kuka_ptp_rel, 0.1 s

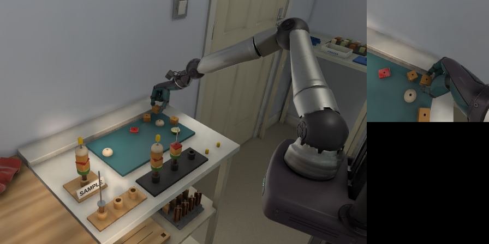R joints 62 66 51 84 -57 17 30, 638 -233 58, 10 29 -95, 94 -34 0, 12, tips 15 27 124, 16 65 125, 7 44 67, -10 40 60, -21 40 54. Torso joints 679. Camera 158 738 710, 29 -78 -55, -91 -40 9

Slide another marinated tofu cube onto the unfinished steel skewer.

PTP_REL {A1 -0.06, A2 -4.20, A3 -1.01, A4 4.40, A5 0.02, A6 -1.87, A7 3.19}
GRIP(0.0)
SET_little({little_x -0.2, little_y 0.6, little_z -1.2})
